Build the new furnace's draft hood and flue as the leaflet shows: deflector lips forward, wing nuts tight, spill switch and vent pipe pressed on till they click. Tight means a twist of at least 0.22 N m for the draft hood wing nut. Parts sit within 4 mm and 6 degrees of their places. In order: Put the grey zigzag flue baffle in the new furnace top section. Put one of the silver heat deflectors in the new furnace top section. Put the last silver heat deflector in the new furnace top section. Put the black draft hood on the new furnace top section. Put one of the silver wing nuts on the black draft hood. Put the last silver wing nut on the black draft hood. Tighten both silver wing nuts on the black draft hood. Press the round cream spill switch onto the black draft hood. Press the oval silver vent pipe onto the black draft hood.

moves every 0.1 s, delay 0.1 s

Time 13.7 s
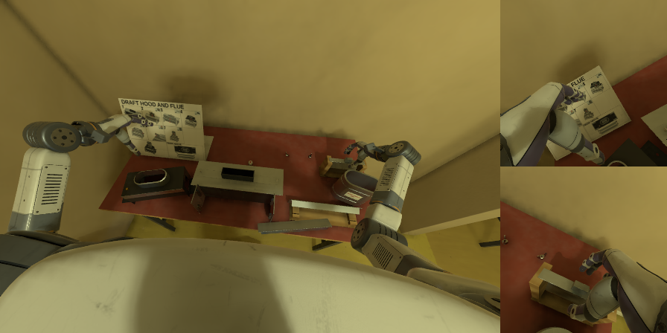C557 R613661359474597503512500599059t515509624i524582626m506585625r490540566l478539560e582622264 L402612347522595521485525404096t515512623i521394624m504394625r487393622l472396602e379607240

Rt500503500i500495500m500495500
R500500500t500502500m500497500
Rt500502500i500496500m500498500
Rt500503500i500494500m501495500
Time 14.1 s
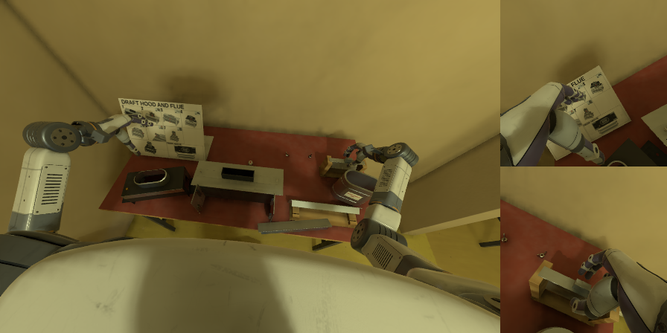C557 R613662359474597503512500599043t515518624i524575626m506576625r490540566l478539560e582622264 L402612347522595521485525404096t515512623i521394624m504394625r487393622l472396602e379607240

Rt500504500i500494500m501495500
Rt500504500i500494500m500495500
Rt500504500i500494500m500495500
Rt500504500i500494500m500495500
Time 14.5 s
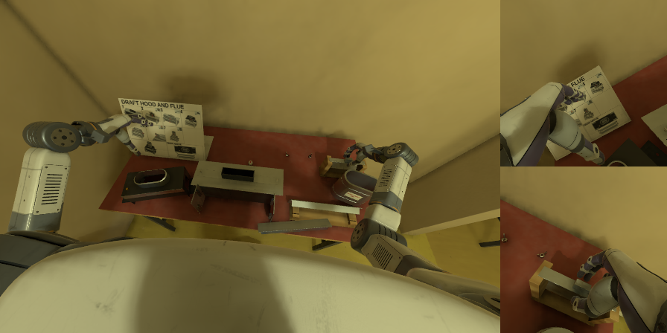C557 R613662359474597503513500599033t515522624i524568626m507570625r490540566l478539560e582622264 L402612347522595521485525404096t515512623i521394624m504394625r487393622l472396602e379607240

Rt500504500i500494500m500495500
Rt500505500i500494500m500495500
Rt500505500i500494500m500495500
Rt500505500i500493500m500495500
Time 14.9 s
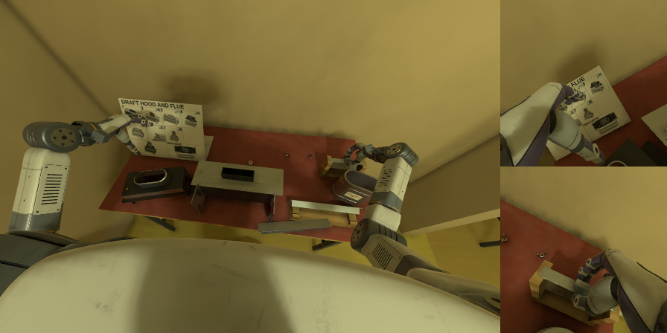C557 R613662359474597503512500599020t515527625i524560626m506563625r490540566l478539560e582622264 L402612347522595521485525404096t515512623i521394624m504394625r487393622l472396602e379607240

Rt500505500i500493500m500495500
Rt500505500i500499499m500494500
Rt500503500m500494500
Rt500507498i498493498m500497498r500500499
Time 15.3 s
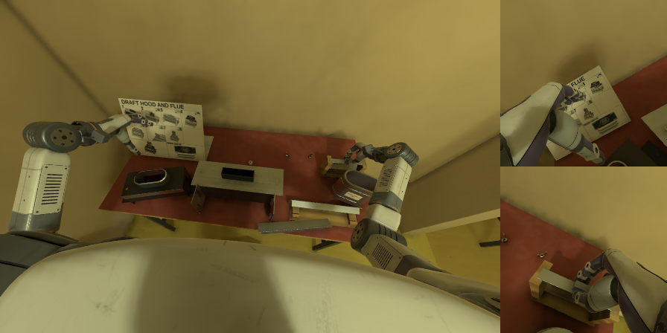C557 R613662359474597503513500599011t515531625i524555626m507559626r490540566l478539560e582622264 L402612347522595521485525404096t515512623i521394624m504394625r487393622l472396602e379607240

Rt500508497r500500498l501501498
Rt500510497i499491498m499496497r500500497
Rt501511497r500500497l501500497
Rt501512496i498492497m499495498r500500497l500500498
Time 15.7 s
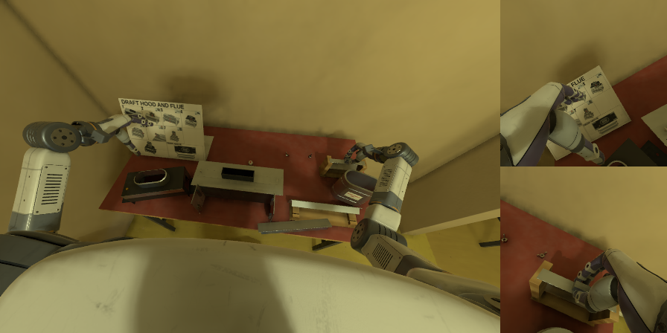C557 R613662359474597503513500599009t515532624i524554626m507557625r490540564l479540558e582622264 L402612347522595521485525404096t515512623i521394624m504394625r487393622l472396602e379607240

R500499500t501514496i498492497l500500498
R500491500
R500481500t501516496i498490497m500494498r500501498l500501498
R501469500t502516495i497490496m500493497
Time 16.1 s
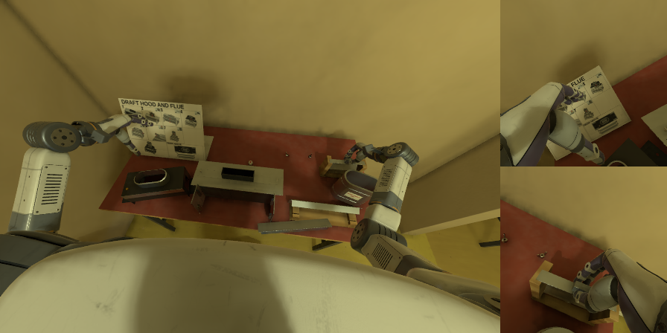C557 R612661359474597503513500599008t515532624i525553626m506557625r490540562l479540556e582622264 L402612347522595521485525404096t515512623i521394624m504394625r487393622l472396602e379607240

R500464500t502517495i496489496r500501498l500501498
R500465500t503518494i496488495m499491496r500501498
R500471500t503519493
R501481500t504520493i497487495r500501498l500500499
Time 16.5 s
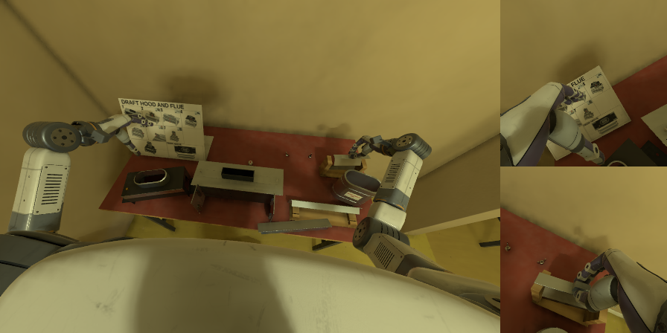C557 R612649359474597504513500599008t514533624i524553626m506557626r490541559l478541554e583621265 L402612347522595521485525404096t515512623i521394624m504394625r487393622l472396602e379607240

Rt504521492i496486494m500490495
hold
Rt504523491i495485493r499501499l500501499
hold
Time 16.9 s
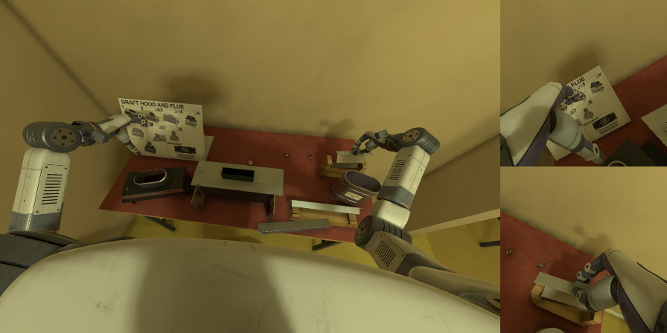C557 R613645359474597503513500599007t515533624i524553626m507557626r490542558l478541553e584620266 L402612347522595521485525404096t515512623i521394624m504394625r487393622l472396602e379607240

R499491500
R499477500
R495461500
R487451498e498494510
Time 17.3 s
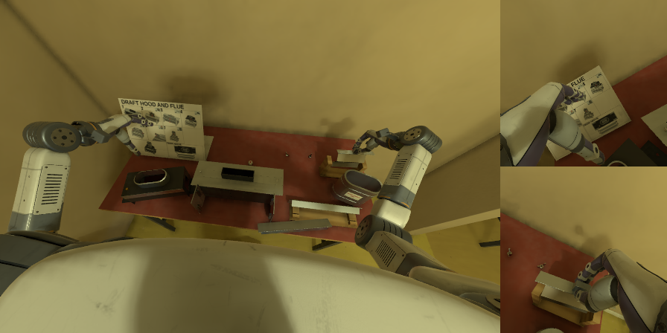C557 R612641359474597503512500599007t514533624i523554626m507557626r489543557l478542552e584620266 L402612347522595521485525404096t515512623i521394624m504394625r487393622l472396602e379607240

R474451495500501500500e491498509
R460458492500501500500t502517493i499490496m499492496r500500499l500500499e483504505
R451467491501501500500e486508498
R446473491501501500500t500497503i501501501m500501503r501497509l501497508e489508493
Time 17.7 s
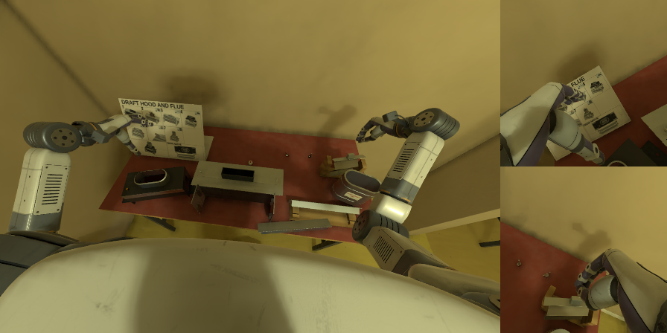C557 R604623357475597504514499599000t515542621i522549624m506550622r489543557l478542552e582619269 L402612347522595521485525404096t515512623i521394624m504394625r487393622l472396602e379608240

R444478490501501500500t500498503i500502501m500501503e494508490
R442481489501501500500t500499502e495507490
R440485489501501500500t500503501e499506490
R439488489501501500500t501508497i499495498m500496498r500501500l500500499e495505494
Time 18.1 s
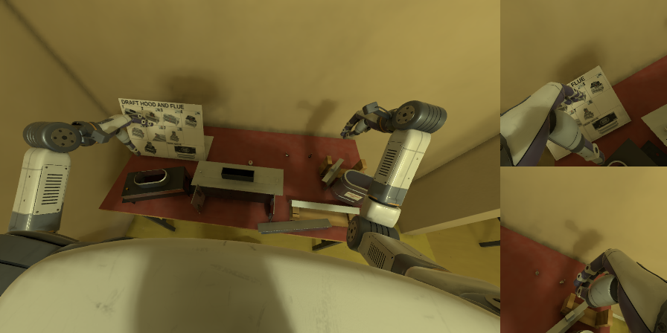C557 R582614353476597507515497599000t515540624i524551626m506551625r490540565l479539559e578622266 L402612347522595521485525404096t515512623i521394624m504394625r487393622l472396602e379607240

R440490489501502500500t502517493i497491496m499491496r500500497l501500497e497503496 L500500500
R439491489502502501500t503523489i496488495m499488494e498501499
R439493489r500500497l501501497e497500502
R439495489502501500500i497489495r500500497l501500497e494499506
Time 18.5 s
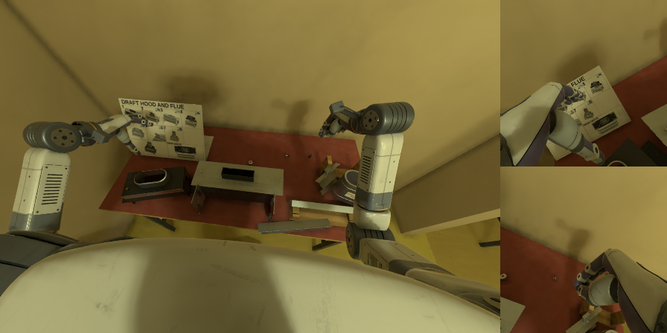C557 R559609349477597510518495598000t515544623i523550625m507549625r491540563l479539557e578623264 L402612347522595521485525404096t515512623i521394624m504394625r487393622l472396602e379608240

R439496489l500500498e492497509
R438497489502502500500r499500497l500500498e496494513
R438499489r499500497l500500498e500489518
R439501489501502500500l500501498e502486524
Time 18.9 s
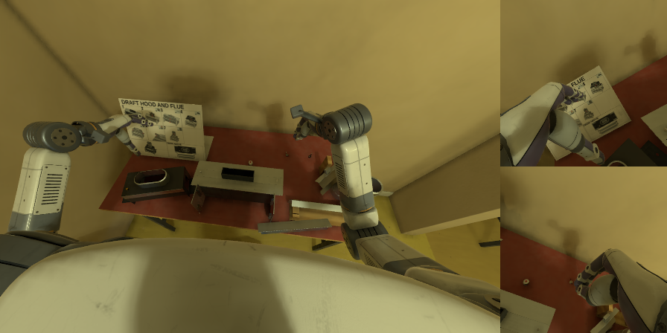C557 R532608344477597513520492598000t516543623i523550625m508549625r490540560l479539554e575621269 L402612347522595521485525404096t515512623i521394624m504394625r487393622l472396602e379608240

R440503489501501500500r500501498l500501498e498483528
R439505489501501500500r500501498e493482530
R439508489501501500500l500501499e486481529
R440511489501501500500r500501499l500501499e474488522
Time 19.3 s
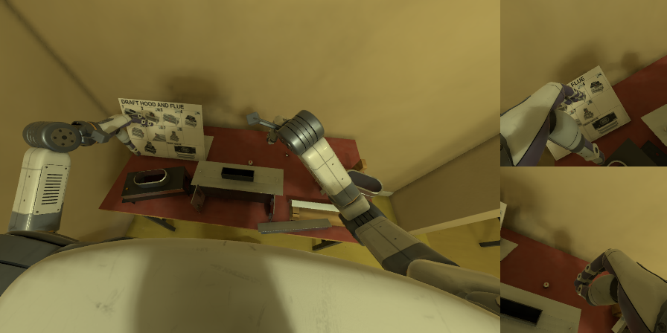C557 R511609340478596515522490597000t516543623i523550625m508549625r490541557l479540552e574616277 L402612347522595521485525404096t515512623i521394624m504394625r487393622l472396602e379607240

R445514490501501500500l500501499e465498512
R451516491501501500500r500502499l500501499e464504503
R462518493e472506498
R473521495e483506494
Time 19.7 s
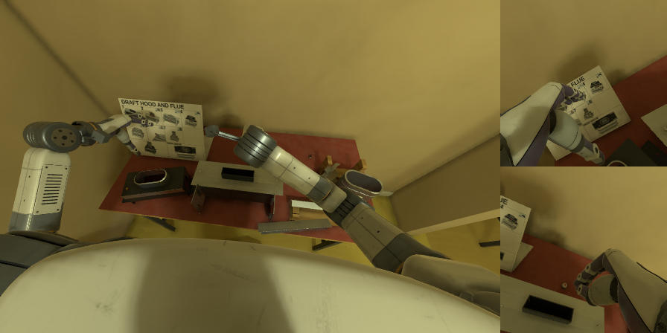C557 R490614336479596517524488596000t516543623i523550625m508549625r490542556l478541551e563614283 L402612347522595521485525404096t515512623i521394624m504394625r487393622l472396602e379607240

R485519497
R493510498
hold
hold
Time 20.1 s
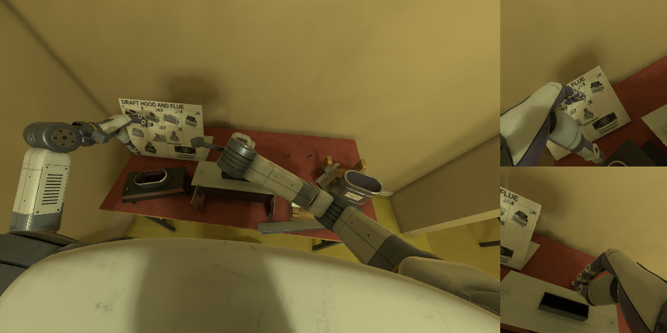C557 R482621335479596517524488596000t516543623i523550625m508549624r490543556l478542551e558616282 L402612347522595521485525404096t515512623i521394624m504394625r487393622l472396602e379608240

hold
R514505503498497499500t502520491m497491495
R529511507496493498500t501512495i499496498m498497497r500499502l500499501
R545517510493489497500t500494499i501510501m500510500r500499503l501498505
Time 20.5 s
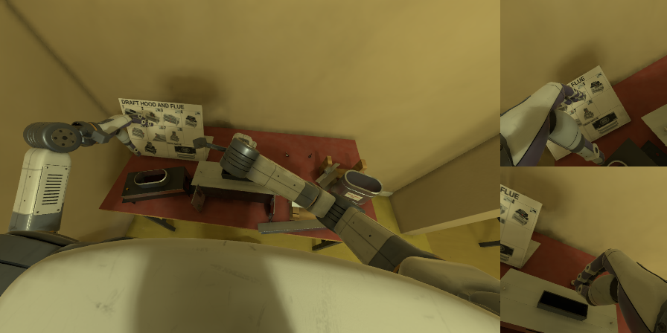C557 R485622335479597515522489597000t515544623i523550625m505548624r490543556l478542551e559616281 L403613347522595521485525404096t515512623i521394624m504394625r487393622l472396602e380608240

R553519512491486496500t500482501i501516500m501521502r500498508l500499506e554494493
R556520512489483495500t500481502i501514501m501518502r500499505l501498507e556488494
R556520513489482494500i500511500m500512501
R556521513488481492500r500500502
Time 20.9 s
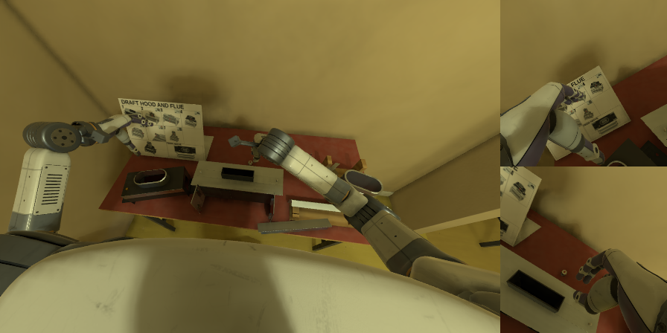C557 R505629339484599499502501600023t515529624i524565626m506567626r490541563l478539558e578614279 L402612347522595521485525404096t515512623i521394624m504394625r487393622l472396602e379608240

R556521513488480491500l500500501
R555521513488479490500t500499500r500500502
R555522512488480489500r500500502
R554522512489480488500
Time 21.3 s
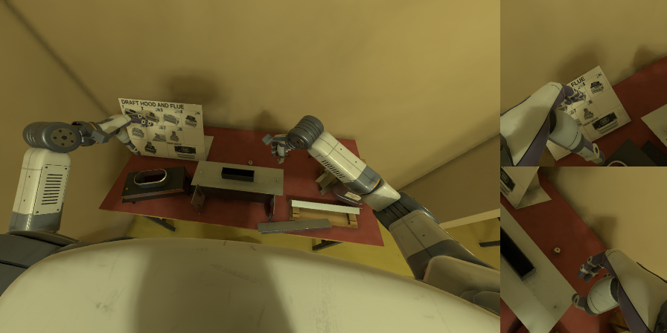C557 R527637344499598481476518595029t515525625i524568626m506569626r490541565l478539559e594607277 L402612347522595522485525404096t515512623i521394624m504394625r487393622l472396602e379608240

R554522512490480488500
R554522511491481487500
R554522511492482487500
R555522511493483487500
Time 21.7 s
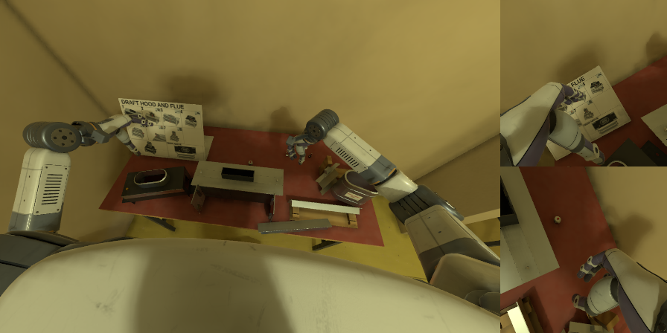C557 R549646348522593470458536583029t515525625i524568626m506569626r490541566l478539559e601600279 L402612347522595521485525404096t515512623i521394624m504394625r487393622l472396602e379608240

R554522510494484487500
R552521510496486488500
R547520508497488490500
R540516507498492493500
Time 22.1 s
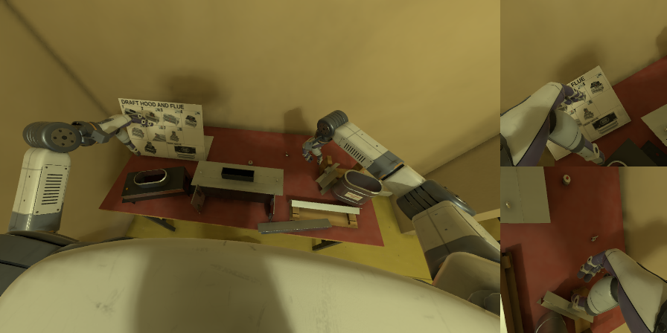C557 R571654352543585470449550570029t515525625i524568626m506569626r490541566l478539559e603596280 L402612347522595521485525404096t515512623i521394624m504394625r487393622l472396602e379608240

R533513505499494494500
R520508503
hold
hold
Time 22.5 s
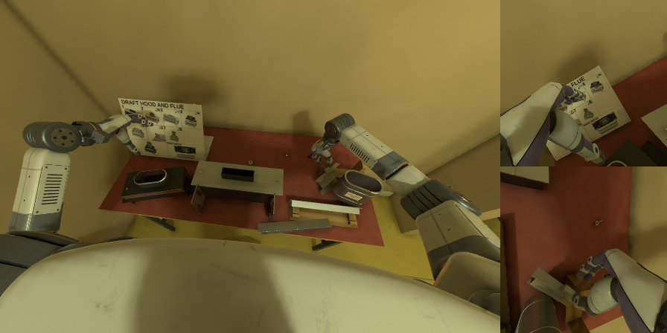C557 R582658354550582472448554566029t515525625i524568626m506569626r490541566l478539559e605594280 L402612347522595521485525404096t515512623i521394624m504394625r487393622l472396602e379608240

hold
hold
R504508497500499500500
R508516494
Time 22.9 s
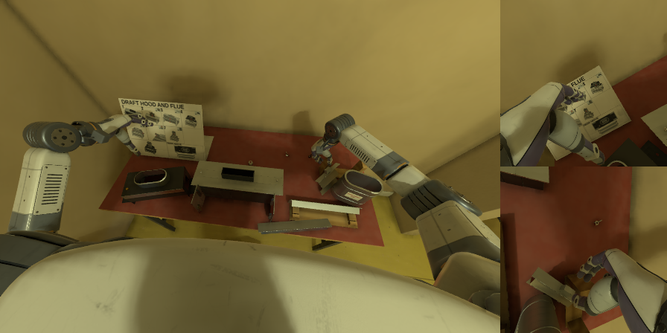C557 R582658354550582472448554566029t515525625i524568626m506569626r490541566l478539559e605594279 L402612347522595521485525404096t515512623i521394624m504394625r487393622l472396602e379608240

R512522491
R512522491
R511520492e504502493
R508516493
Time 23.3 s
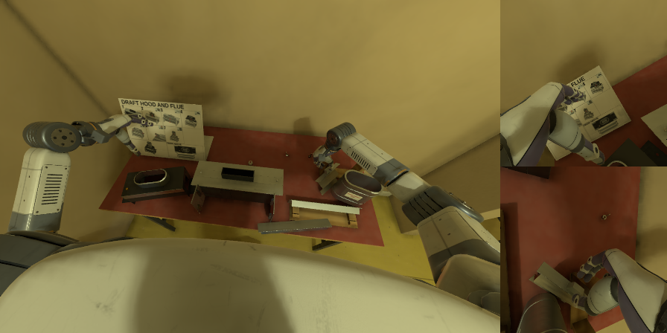C557 R586667350550582472447554565029t515525625i524568626m506569626r490541566l478539559e606597276 L402612347522595521485525404096t515512623i521394624m504394625r487393622l472396602e379608240

R504509496
hold
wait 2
Rt500506500i500494500m500495500
hold
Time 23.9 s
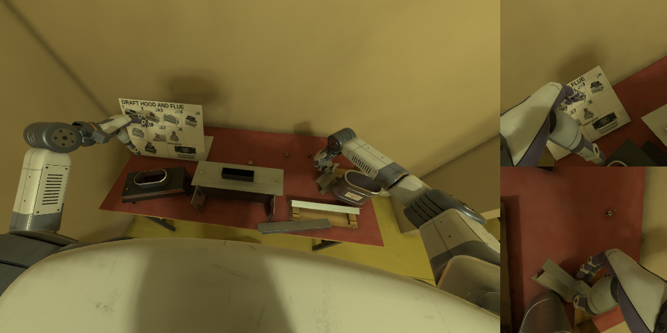C557 R588670349550582472447554565029t515525625i524568626m506569626r490541566l478539559e607597275 L402612347522595521485525404096t515512623i521394624m504394625r487393622l472396602e380608240

Ri500494500m500494500
Rt500505500i500494500m500494500
Rt500505500i500494500m500494500
Ri500494500m500494500
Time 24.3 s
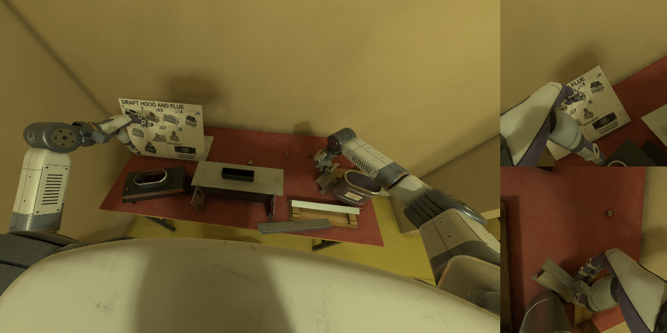C557 R588670349550582472447554565016t515531625i524561626m506563626r490541566l478539559e607597275 L402612347522595521485525404096t515512623i521394624m504394625r487393622l472396602e379608240

Rt500505500i500497500m500494500
Rt500502499i500497499m500499499
R501500500t501512496i499493497m500496497r500500499l501500499
Rt502521492i498489496m499491495r500500497l501500497
Rt502526489i497486494m499488494
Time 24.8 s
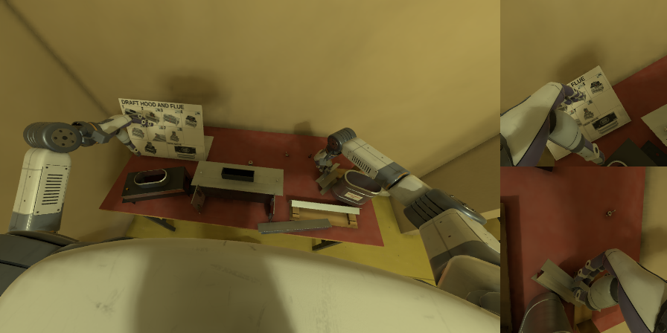C557 R588670349550582472447554565009t516534625i524558626m506558625r490541566l479539559e607597275 L402612347522595521485525404096t515512623i521394624m504394625r487393622l472396602e380608240

Rr500500497
Rr500500497l501500497
Ri497485494
Rr500500497
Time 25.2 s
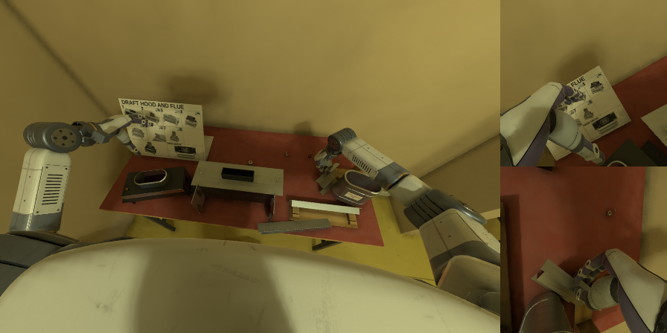C557 R588670349550582473447554565007t515536624i524558626m506558625r490540562l479539556e607597275 L402612347522595521485525404096t515512623i521394624m504394625r487393622l472396602e380608240

Rr500500497l500500498
hold
hold
Rr499501498l500501499
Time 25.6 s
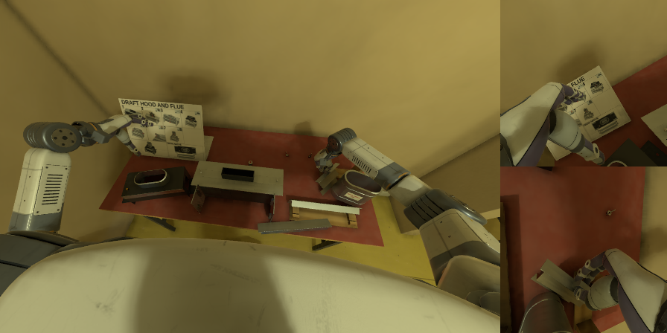C557 R588670349550582473447554565007t515536624i525557626m506558625r491540558l479539553e607597275 L402612347522595521485525404096t515512623i521394624m504394625r487393622l472396602e379608240

R500498500
R500491499501500502500
R500482498504500504500t503525490i496485494r500501499l500501499
R500474495508503507500
R499470492512506509500
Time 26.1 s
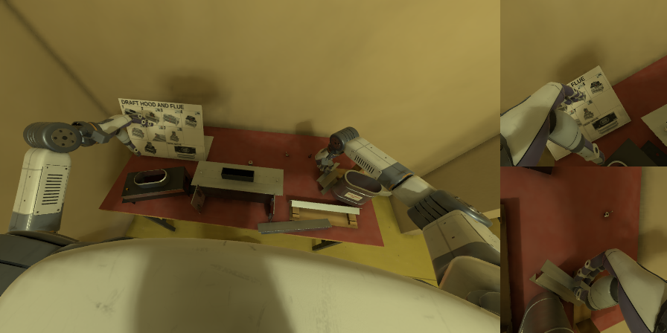C557 R588667349548584474446552567007t515536624i525557626m506558625r490541557l479540552e609596273 L402613347522595521485525404096t515512623i521394624m504394625r487393622l472396602e379608240

R498468490514509510500r500502499l500501499
R496469489514511509500
R494470489514511509500
R492471490514511508500
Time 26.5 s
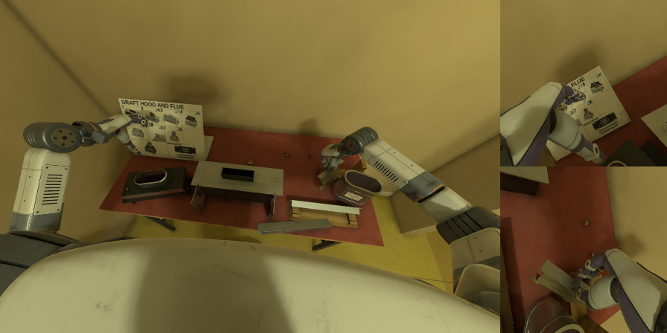C557 R586654345534593487450530581007t515536624i525557626m506558625r490543556l478542550e621593259 L402612347522595522485525404096t515512623i521394624m504394625r487393622l472396602e379608240

R491471490514512507500
R490472491513512506500
R490473492512512506500
R490476493511510505500
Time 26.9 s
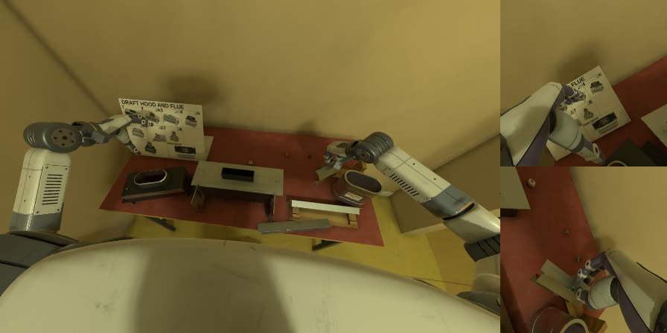C557 R583645342525597499460511591007t515536624i525557626m506558625r490543556l478542550e625591251 L402612347522595521485525404096t515512623i521394624m504394625r487393622l472396602e379608240

R493484495507507503500
hold
hold
hold
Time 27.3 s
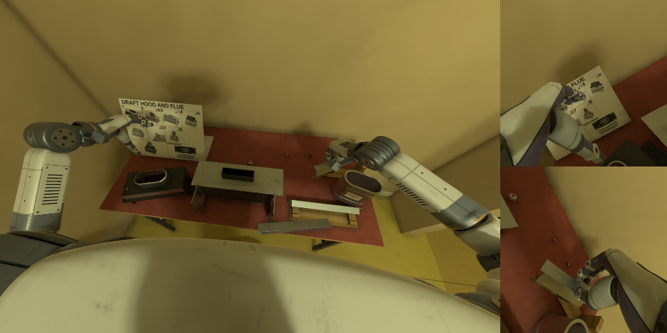C557 R580638341520598507469500595007t515536624i525557626m506558625r490543556l478542550e626591247 L402612347522595521485525404096t515512623i521394624m504394625r487393622l472396602e380608240

hold
R490489499500501500500
R478477499500503500500t505525490
R463469499500504500500
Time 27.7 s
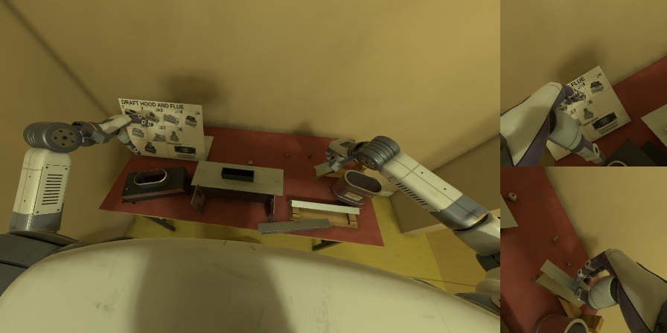C557 R578636341520598507470500595006t515536624i525557626m506558625r490543556l478542550e625591249 L402612347522595521485525404096t515512623i521394624m504394625r487393622l472396602e379608240

R453469499500506500500e481512533
R445472499500507500500
R442474499501508500500
R441477498500508500500
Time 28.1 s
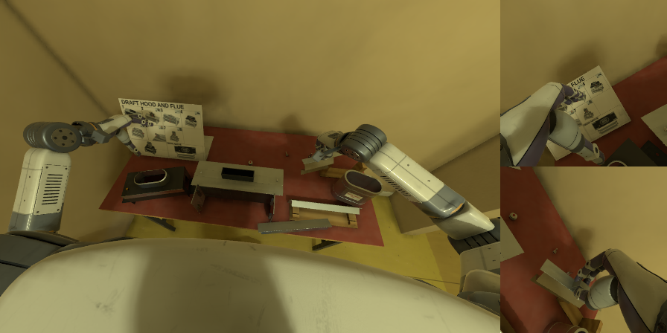C557 R563626340520598505477499597006t516536624i525557626m506558625r490543556l478542550e619595259 L402612347522595521485525404096t515512623i521394624m504394625r487393622l472396602e379608240

R440480498500509500500
R440483498500509500500
R439485498501509500500
R439487498501509499500
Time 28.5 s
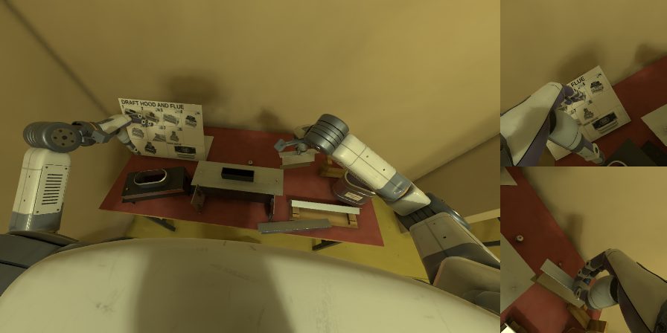C557 R540618339520598504488499599006t516536624i525557626m506558625r490543556l478542550e601602276 L402612347522595521485525404096t515512623i521394624m504394625r487393622l472396602e379607240

R438489498501510500500e439501536
R438492498500509500500e442492534
R438494498500508500500e452472539
R438498498501508500500e457456542
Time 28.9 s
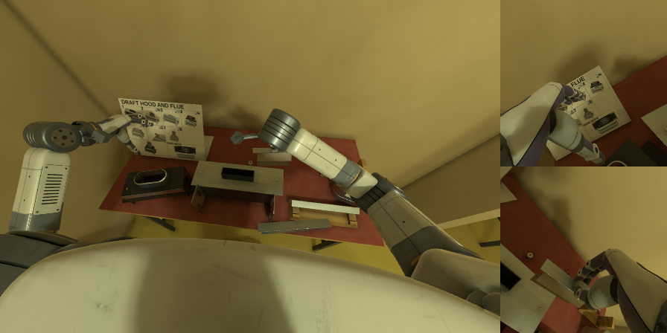C557 R516614338521598502501498600006t516536624i525557626m506558625r490543556l478542550e578602290 L402612347522595521485525404096t515512623i521394624m504394625r487393622l472396602e379607240

R440502498501508500500e457454537
R446508497500507500500e456465525
R454512498500505500500e460475515
R466517498500504501500e471484508
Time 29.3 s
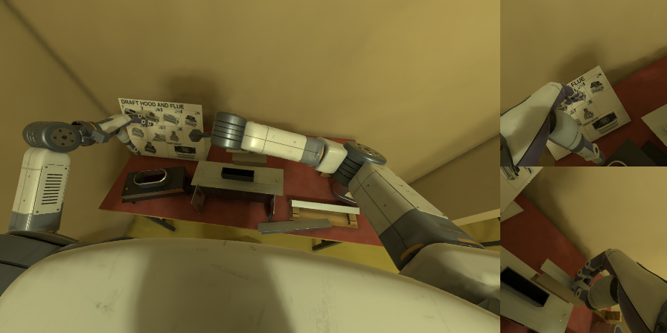C557 R493615337522598501511497599006t516536624i525557626m506558625r490543556l478542550e560587304 L402612347522595521485525404096t515512623i521394624m504394625r487393622l472396602e379607240

R478519499e482490504
R490514500500501501500e492495502
R497506500
hold
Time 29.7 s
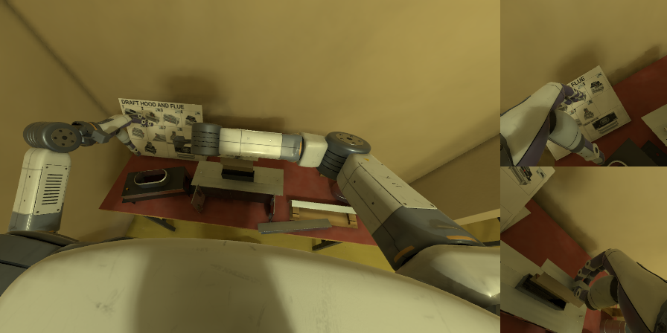C557 R483622337522598500515497599006t516536624i525557626m506558625r490543556l478542550e552582306 L402612347522595521485525404096t515512623i521394624m504394625r487393622l472396602e379608240

hold
hold
R498501500500499497500e495495502
R496502500500498495500e491489504
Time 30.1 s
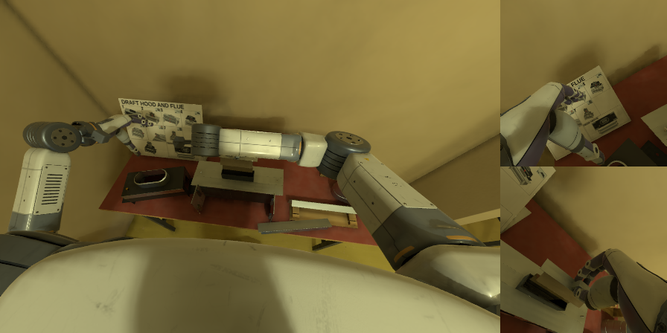C557 R483622337521598500515497599006t516536624i525557626m506558625r490543556l478542550e552582306 L402612347522595521485525404096t515512623i521394624m504394625r487393622l472396602e379608240

R495504500500498494500e488488504
R494505500500499495500e488490503
R496506500499500496500
R496505500t503525489i496484493m499489495
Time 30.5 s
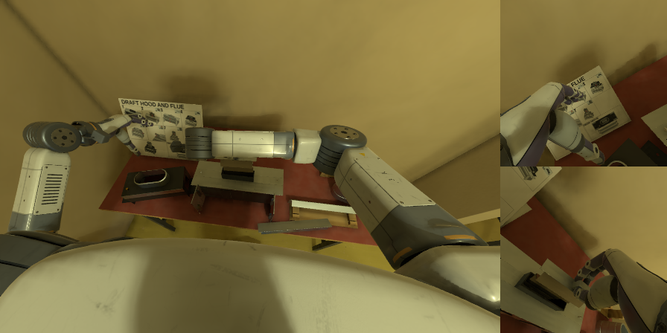C557 R481624337529596500513496599006t516536624i525557626m506558625r490543556l478542550e548579308 L402612347522595521485525404096t515512623i521394624m504394625r487393622l472396602e379607240

R497504500
R497503500
R499503500501500501500
R501504499501500502500
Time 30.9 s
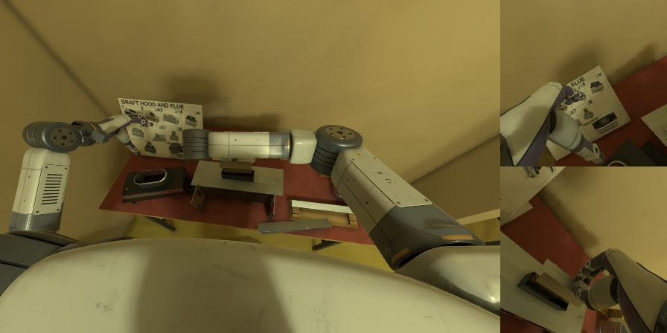C557 R480625337530596500513496599006t516536624i525557626m506558625r490543556l478542550e546579307 L402612347522595521485525404096t515512623i521394624m504394625r487393622l472396602e379607240

R504505499501500504500
R507506499500500505500
R508509499500500505500
R507513499501500505500
